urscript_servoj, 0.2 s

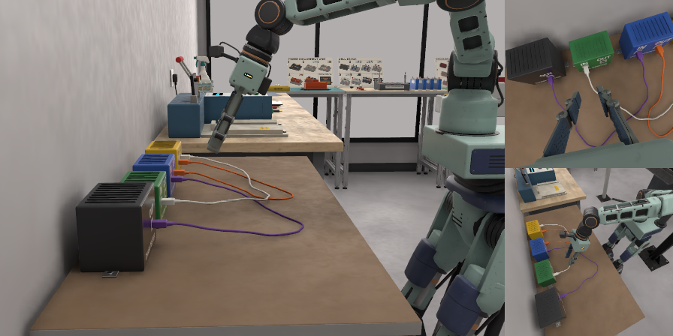R joints 115 -59 102 95 71 54 -28, 640 165 1046, 43 0 -90, 0 -100 0, 40. Torso joints 405. Base. Camera 607 1280 1244, -4 -97 -23, -100 4 0
servoj([2.0008, -1.0236, 1.7864, 1.6589, 1.2404, 0.9365, -0.4862])
rq_move(181)
set_torso([0.405])
set_base([0.000, 0.000, 0.0000])

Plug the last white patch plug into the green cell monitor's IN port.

servoj([1.9626, -1.0009, 1.7572, 1.6899, 1.2116, 0.9509, -0.4778])
